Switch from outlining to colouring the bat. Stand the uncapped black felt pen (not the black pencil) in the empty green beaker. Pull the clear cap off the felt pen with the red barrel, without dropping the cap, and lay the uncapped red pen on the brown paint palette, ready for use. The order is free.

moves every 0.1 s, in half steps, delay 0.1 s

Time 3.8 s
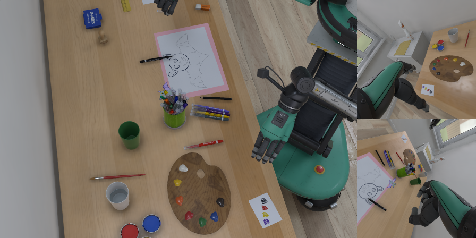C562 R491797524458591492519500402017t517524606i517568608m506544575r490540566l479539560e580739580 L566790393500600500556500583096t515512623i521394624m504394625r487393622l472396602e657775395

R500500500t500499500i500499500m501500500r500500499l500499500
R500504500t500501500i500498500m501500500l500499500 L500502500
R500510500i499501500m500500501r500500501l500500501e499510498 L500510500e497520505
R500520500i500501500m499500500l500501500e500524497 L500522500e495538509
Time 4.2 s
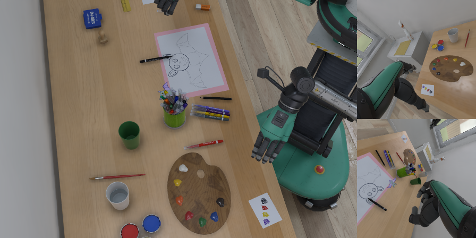C562 R491798524458591492519500402015t517525606i517566607m507544574r490540566l478538560e580739580 L566791393500600500556500583096t515512623i521394624m504394625r487393622l472396602e657776395

R500530500e502538496 L500532500e492552509
R500538500502500499500e501546494 L500538500e491558507
R500546500e501552494 L500548500e492564506
R500554500e501554494 L500556500e493568508
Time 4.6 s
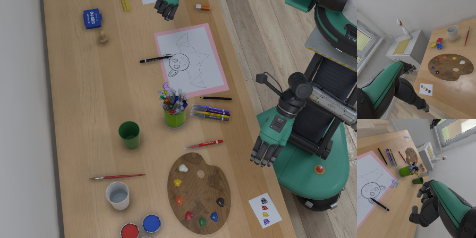C562 R491806524459591492519500402015t517526606i517567607m506544574r490540567l478539560e580748579 L566800393500600500556500583096t515512623i521394624m504394625r487393622l472396602e655789397

R500552500e502552493 L500554500502500499500e495564507
R500546500e502548493 L500546500e492558503
R500542500e502544493 L500542500e493554501
R500542500e501544492 L500544500e493556501
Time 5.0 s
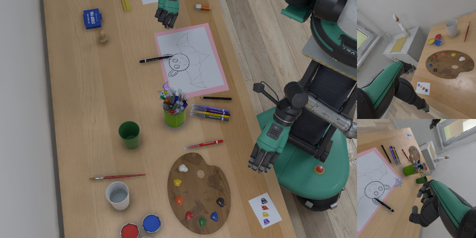C562 R491817524459591492519500402015t517526606i517567607m506544574r490540567l478539560e580759577 L566810393501600501556499583096t515512623i521394624m504394625r487393622l472396602e654801398

R500544500e501546492 L500544500e493558501
R500540500e503546490 L500542500e492556499
R500542500e503546490 L500542500e492556499
R500540500e503544490 L500542500e492556499
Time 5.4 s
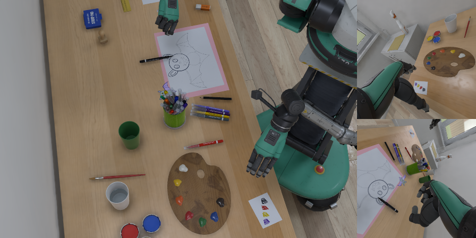C562 R491826524459591492519500402015t517526606i517567607m506544574r490540567l478539560e581768576 L566820392501600501556499583096t515512623i521394624m504394625r487393622l472396602e652813398

R502544499e503546490 L500544500e492558499
R502540499e503546490 L500542500e489556499
R500542500e501548489 L502542499e489558499
R500542500e501548489 L502542499e489558499
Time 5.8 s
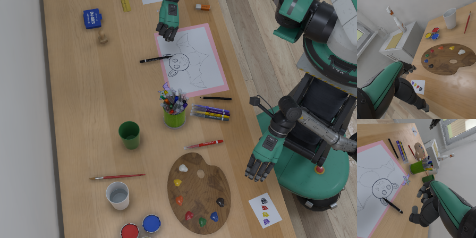C562 R491835524459591492519500402015t517526606i517567607m506544574r490540567l478539560e581778573 L566829392501600501556499583096t515512623i521394624m504394625r487393622l472396602e651825398

R500544500e501548489 L500544500e489558499
R500542500e503548488 L500542500e487558500
R500540500e503548488 L500540500e486558498
R500540500e503550488 L500542500e486558498
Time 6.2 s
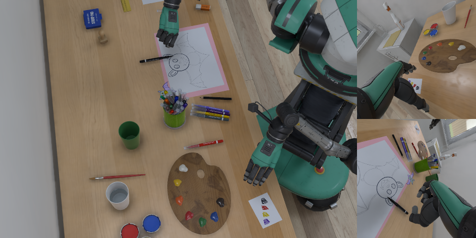C562 R491844524459591492519500402015t517526606i517567607m506544574r490540567l478539560e582788571 L566838392501600501556499583096t515512623i521394624m504394625r487393622l472396602e648838398

R500540500e503550488 L499554498503500498500e490560497
R501540502e504550486 L498568497505500496500e493562498
R500540500e504554486 L496578495506500495500e498566497
R500538500e503544485 L496576495506500495500e496566495
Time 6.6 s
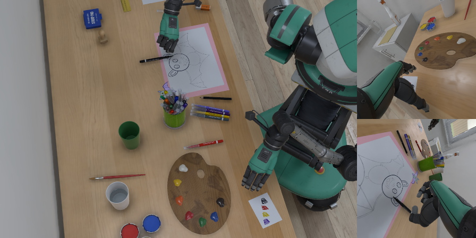C562 R491853524459591492519500402015t517526606i517567607m506544574r490540567l478539560e583799568 L565852392503600504556495583096t515512623i521394624m504394625r487393622l472396602e647851397

R501530502e502514483 L498564497508500497500e489562493
R503518500e495462481 L499544498e489546493
R502508499498500501500e491436482 L502522499502500499500e495524497
R500500503e493452491
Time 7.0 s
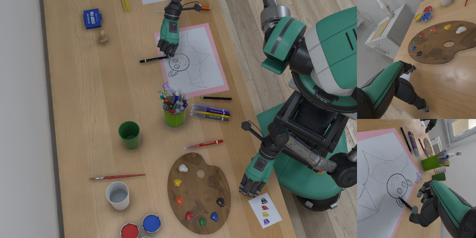C562 R491857523459591492519500402015t517526606i517567607m506544574r490540567l478539560e583794564 L565861391505600507556491583096t515512623i521394624m504394625r487393622l472396602e645861396

Re495482497
R501502502 L500504500
hold
L499502498
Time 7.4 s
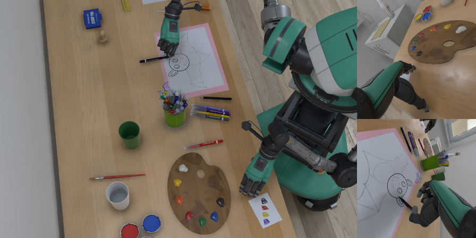C562 R491857524459591492519500402015t517526606i517567607m506544574r490540567l478539560e582792564 L565861391505600507556491583096t515512623i521394624m504394625r487393622l472396602e645861396

R500502500 L500498500500502500500
L502496499498504501500e506494488
R498502501 L502492496497506502500e511490478
R499502498 L502486496495510504500e513488474
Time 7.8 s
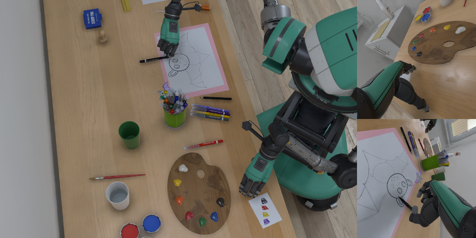C562 R491857524459591492519500402015t517526606i517567607m506544574r490540567l478539560e582792564 L565860391504600506558493581096t515512623i521394624m504394625r487393622l472396602e646859394

R499504498500500497500 L502478493493516508500e516486469
R499506498 L504470492490520510500e523482458
R496508498t500501500 L504466489489524512500e528478452
R496508498502498499500 L504466489487528513500e533474448
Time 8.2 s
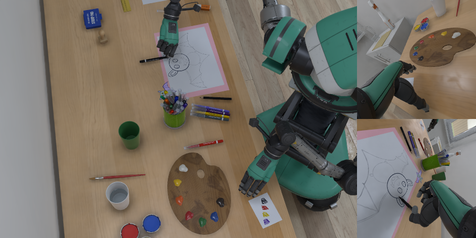C562 R490858524460591492519499402014t517526606i517567607m506544574r490540567l478539560e581792564 L565855389498600499569502573096t515512623i521394624m504394625r487393622l472396602e650856386

R496508498 L503470488487530513500e541474449
R498508497 L504476486490532513500e548476454
R496508498500500497500t500502500i500498500r500500499 L506482485494532512500e553484463
R497508500t500504499i500496499m500500498r500500498l501500498 L506488485497532512500
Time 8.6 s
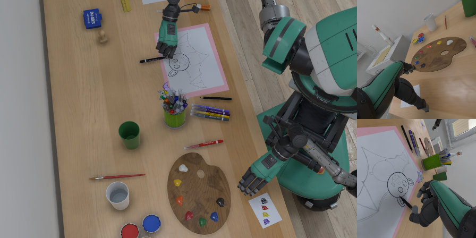C562 R490860523461592492520500402013t517527606i517567607m506544574r490540566l478539560e579792564 L566849386488599492582514555096t515512623i521394624m504394625r487393622l472396602e659851376

R497510500t500501500i500499500m501500500r500500499l501500500 L505488483500534513500
R497510500t500499500m500500501 L506490482502534512500
R497508500500500497500r500500501 L506490482502534512500
R499506498 L506490482500534513500
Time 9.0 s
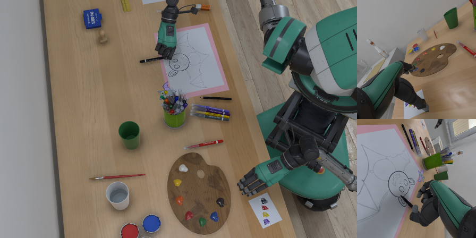C562 R489862523462592492520500402012t517528606i517566607m506543574r490540566l479539559e577793563 L567847383478598496592522533096t515512623i521394624m504394625r487393622l472396602e669851374

R499508498 L505492483500534513500
R500508500502500499500 L505492483502534512500
R500508500 L505492483502534512500
R500510500 L503492482502534512500
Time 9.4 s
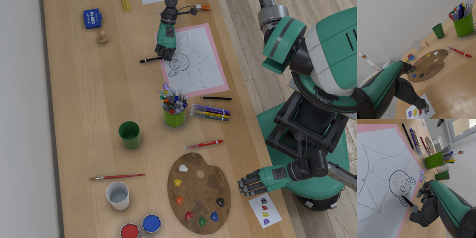C562 R489863523463593492520500402012t517527606i518566607m506543574r490540566l479539560e576793563 L567845380471596502595529512096t515512623i521394624m504394625r487393622l472396602e675851373

R500510500 L503494482500534513500
R500510500 L503494482500534513500
R502510499t500501500 L505496483500534513500
R500510500 L505496481500534510500
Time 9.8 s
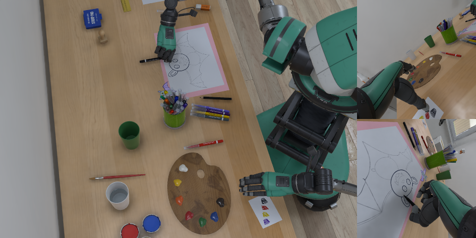C562 R489866523463593493520500402012t517528606i518566607m506543574r490540566l479539560e576794563 L568843376463592511591538486096t515512623i521394624m504394625r487393622l472396602e679851372

R501508502 L506498482500534510500
R501508502 L505496483500532513500
R501508502t500501500i500498500m500500499 L505498483500532513500
R500508500i500499500m501500500 L503498485500530510500
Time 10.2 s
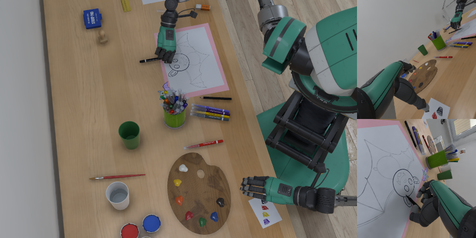C562 R489868523463593493520500402011t517528606i518566607m506543574r490540566l479539560e576795563 L569843373459589521582546465096t515512623i521394624m504394625r487393622l472396602e678851372

R500506500 L503498488501524507500
R500504500 L501500489499518506500
R500504500 L502500493501514504500
Rm499500500 L502500496500510503500
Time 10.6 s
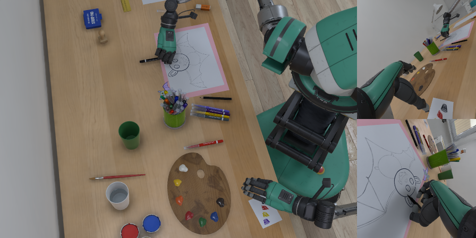C562 R489869523463593493520500402010t517529606i518565607m507543574r490540566l479539560e575795564 L569843371458587527573550453096t515512623i521394624m504394625r487393622l472396602e674850372

hold
hold
L500500500500500500500
R501502502
R504504502
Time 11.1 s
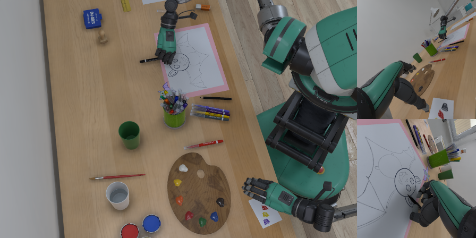C562 R489869523463593493520500402010t517529606i518565607m506543574r490540566l479539560e575796564 L569843371459587528572550452096t515512623i521394624m504394625r487393622l472396602e673850372

R504506502
R501506502
R501504502
R500504500
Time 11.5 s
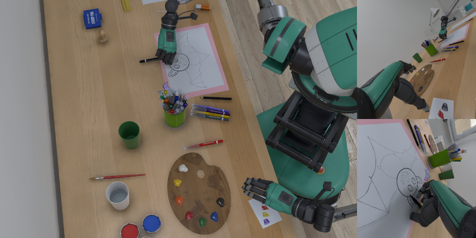C562 R489871523463593493520500402010t517529606i518565607m506543574r490540566l479539560e575796564 L569843371459587528572550452096t515512623i521394624m504394625r487393622l472396602e673850372

R500504500
R500504500
R500500500i500500501
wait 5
Rt500505500i500496501
hold
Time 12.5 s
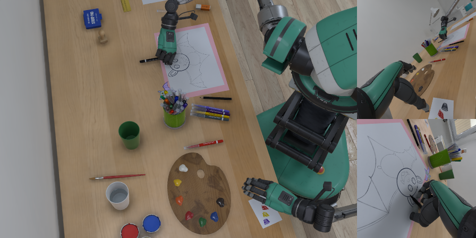C562 R489871523463593493520500402009t517530606i518564608m506543574r490540566l479539560e575796564 L569843371459587528572550452096t515512623i521394624m504394625r487393622l472396602e674850372

Ri500495500
R500500503i500495500
Ri500495500
Rt500501500i500495500
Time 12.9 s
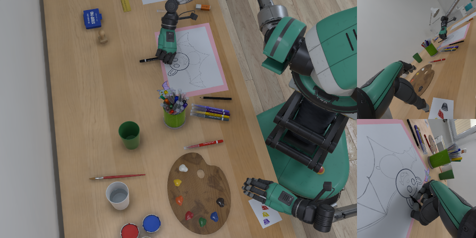C562 R489870523463593493520500402002t517534606i518559608m506543574r490540566l479539560e575796564 L569843371459587528572550452096t515512623i521394624m504394625r487393622l472396602e674850372

Rt500502500i500495500
Rt500503500i500495500
Rt500503500i500495500
Rt500500499i500499499
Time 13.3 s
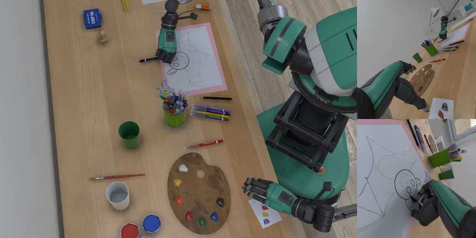C562 R489870523463593493520500402000t517536607i519555608m506543574r490540566l479539560e575796564 L569843371459587528572550452096t515512623i521394624m504394625r487393622l472396602e673850372

Rt501503498i501496498m500500499r500500498l500500499
Rt501506496i501493496m500500497r500500497l500500497
Rt501507497
Rm500500497r500500497l501500497
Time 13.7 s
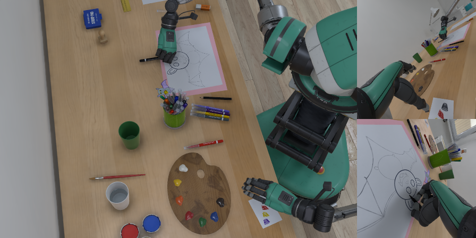C562 R489870523463593493520500402000t517535606i519554608m506543572r490540564l479540557e575796564 L569843371459587528572550452096t515512623i521394624m504394625r487393622l472396602e673850372

Rm500500497r500500497
Rt501505498i501495498m500500497l501500498
Rt501506497i501495497m500500497r500500497l500500498
Rt501507497i501494497m500500497l500500498
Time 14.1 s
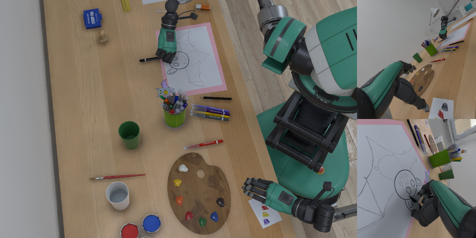C562 R489870523463593493520500402000t518535607i519554608m506543568r490540561l479540555e575796564 L569843371459587528572550452096t515512623i521394624m504394625r487393622l472396602e673850372

Rt500506497m500500497r500501497l500500498
R500496500t501504498i501496498m500500497l500501498
R500490500t501505498m500501498
R500484500r499502499
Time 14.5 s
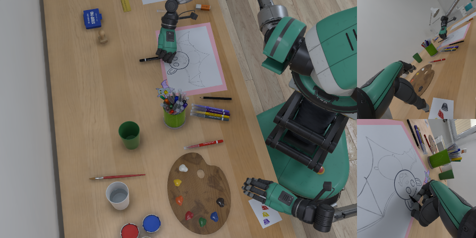C562 R489870523463593493520500402000t518535607i519554608m506544565r491540558l479540552e576796564 L569843371459587528572550452096t515512623i521394624m504394625r487393622l472396602e673850372

R500480500t500504498i500497498m500501501r499502500l500501500
R500480500r499501501l500500501
R500478500m500500502
R501480502r500500501
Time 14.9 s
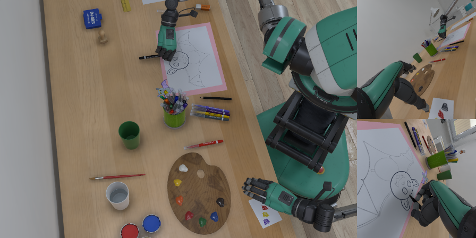C562 R489865523463593493520500402000t518535607i519554608m506544565r490542558l478541553e577794564 L569843371459587528572550452096t515512623i521394624m504394625r487393622l472396602e674850372

R500480503
R498480501
R500480500
R502484499
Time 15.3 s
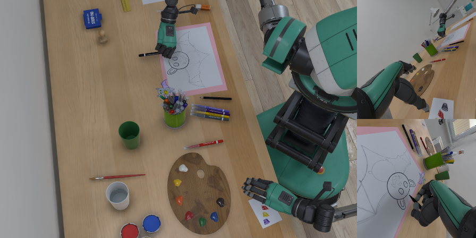C562 R489861524463593493520500402000t518535607i519554608m506544566r490542559l478541553e577793564 L569843371459587528572550452096t515512623i521394624m504394625r487393622l472396602e674850372

hold
R500498500
hold
hold
R499496498499500498500
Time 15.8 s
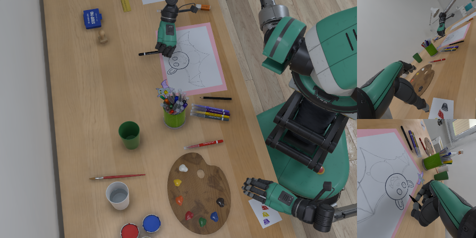C562 R489860523463593493520500402000t518535607i519554608m506544566r490542559l478541553e578793564 L569843371459587528572550452096t515512623i521394624m504394625r487393622l472396602e674850372

R496494495500502497500
R492486493501504494500
R487478490499506493500
R483470485500508490500
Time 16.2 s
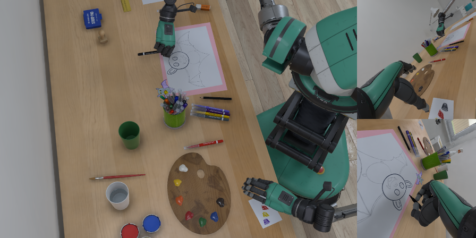C562 R488858522466594493517499402000t518535607i519554608m506544566r490542559l478541553e575792563 L569843371459587528572550452096t515512623i521394624m504394625r487393622l472396602e674850372

R482464481500510487500e475498494
R478456476499512483500e469504494
R473448473499514480500e461506490
R468442467503516478500e451494483
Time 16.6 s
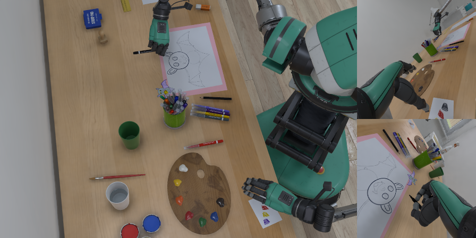C562 R484849518478597495509497400000t518535607i519554608m506544566r490542559l478541553e569791561 L569843371459587528572550452096t515512623i521394624m504394625r487393622l472396602e674850372

R464440462501518476500e444484475
R463442460500520474500
R466446461500520474500i501496498r500500501l501500501
R467450462500518474500
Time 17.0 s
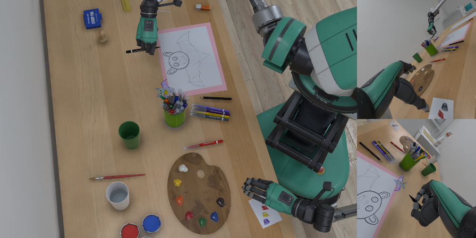C562 R477837510495600498495498400000t518535607i519554608m506544566r490542559l478541553e557788555 L569843371459587528572550452096t515512623i521394624m504394625r487393622l472396602e673850372

R467456462500518474500r500500499
R470464462496520475500r500500499l500500499
R470468462494520477500t500504498m500500499
R471468464490520477500t501505498i501495498r500500499
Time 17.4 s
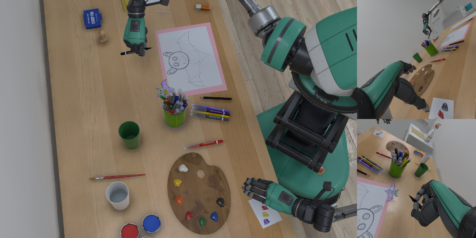C562 R471829502514599495480498402000t518535607i519554608m506544566r490542559l478541553e546788548 L569843371459587528572550452096t515512623i521394624m504394625r487393622l472396602e673850372

R476470463490520477500m500500498r500501499l500501499
R477472462490520477500i501495497r500501498
R478472459488520479500l500501499
R478472459487520477500
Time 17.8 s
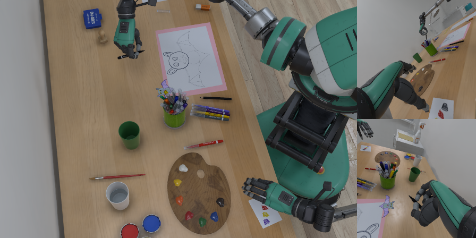C562 R466823493528595484466495406000t518535607i520554608m506544564r490543557l478542552e538791542 L569843371459587528572550452096t515512623i521394624m504394625r487393622l472396602e674850372

R479474458487520477500t500506497m500501499
R479478458488520479500
R480480459490520477500i500495497l500500499
R482480458488520476500m500500499r500501499
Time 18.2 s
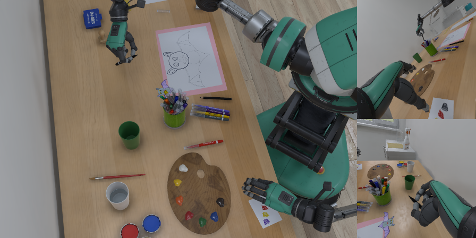C562 R463817484541587472452494413000t517536607i519554608m506545563r490543557l478542552e532796536 L569843371459587528572550452096t515512623i521394624m504394625r487393622l472396602e673850372

R483482457487520477500
R486486457488520479500t501504498i501496498l501500500
R485490458488520479500m500499502r500499501l501499502
R484494454488520476500m500499503r500499502
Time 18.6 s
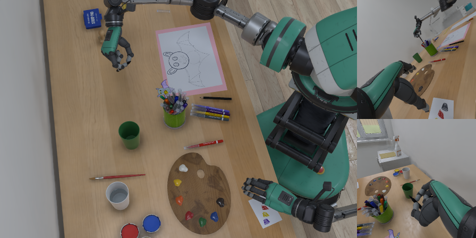C562 R460814474549576458439496421000t518535607i519554608m506545563r490543556l478541551e528801531 L569843371459587528572550452096t515512623i521394624m504394625r487393622l472396602e673850372

R483498450487520477500r500499503
R484500448487520480500m500500502l500500501
R488500446483520482500
R492500442480520485500
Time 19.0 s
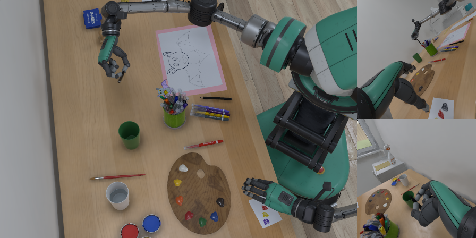C562 R457814463553563444428499431000t518535607i519554608m506544566r490542559l478541553e526804529 L569843371459587528572550452096t515512623i521394624m504394625r487393622l472396602e673850372

R498500440479522486500t501505497i501495497m500500499r500500499
R503500436479522486500r500500498l500500499
R506502434480522485500t501506497i501494497m500501498l500501498
R507504435482520487500t501507497i501494496m500501498r499501498
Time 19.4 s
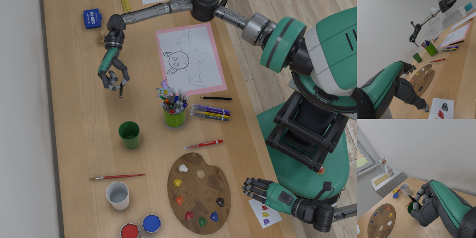C562 R457813448550548428418498442000t518535607i519554608m506544565r490542558l478541552e528800532 L569843371459587528572550452096t515512623i521394624m504394625r487393622l472396602e673850372

R508502440483518488500i501493496
R507502448484516490500m500500499
R508500455485514491500m500500499r500500499e501508504
R507500464489510493500
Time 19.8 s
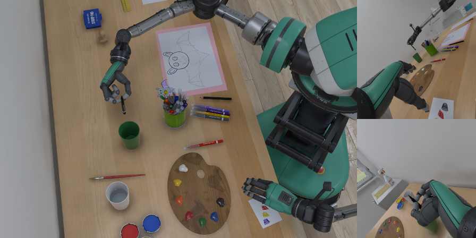C562 R458814437544536418412499452000t518536607i520554608m506545563r489543556l478542551e529800533 L569843371459587528572550452096t515512623i521394624m504394625r487393622l472396602e673850372

R505500471493508495500
R502504480495506497500
R503502488496504498500
hold
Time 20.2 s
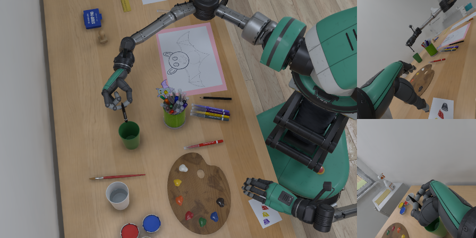C562 R459814432542531414410500456000t518535607i520554608m506545563r490543556l478542551e529801533 L569843371459587528572550452096t515512623i521394624m504394625r487393622l472396602e674850372

hold
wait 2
R500502500
R500506500500502500500
R500514500
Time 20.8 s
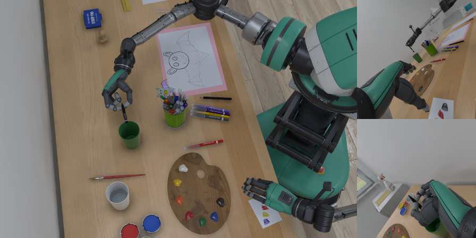C562 R459814432541531414410500457000t518535607i520554608m506545563r490543556l478542551e529801533 L569843371459587528572550452096t515512623i521394624m504394625r487393622l472396602e674850372

R500520500500504500500
R500526500500506500500
R500530500500506500500
R500532500500506500500
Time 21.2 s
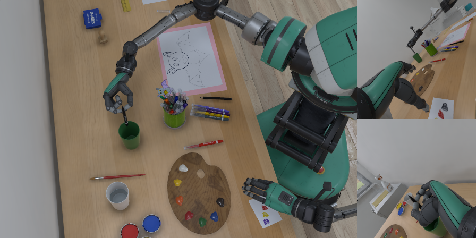C562 R459820432538531413408500460000t518535607i520554608m506545563r490543556l478542551e530803534 L569843371459587528572550452096t515512623i521394624m504394625r487393622l472396602e674850372

R500534500500506500500
R500534500500506500500
R500534500500506500500
R500534500500506500500
